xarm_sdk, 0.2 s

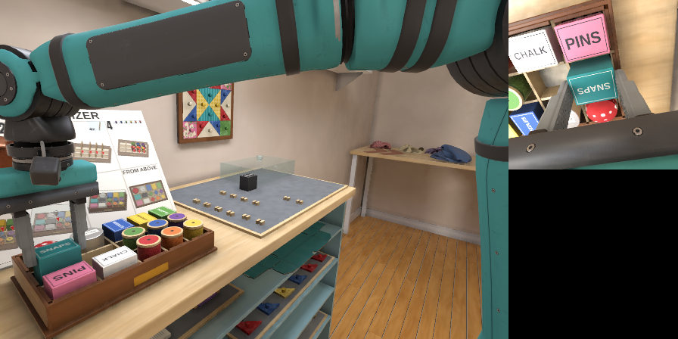R 730 97 928, 0 0 -100, 37 93 0, 49. Camera 365 355 1136, 27 -94 -22, -96 -28 4
arm.set_servo_cartesian([730.3, 97.3, 927.9, 180.0, 0.2, 158.2])
arm.set_gripper_position(382)

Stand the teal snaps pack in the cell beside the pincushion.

arm.set_servo_cartesian([730.7, 96.8, 919.7, 180.0, 0.2, 158.2])
arm.set_gripper_position(344)
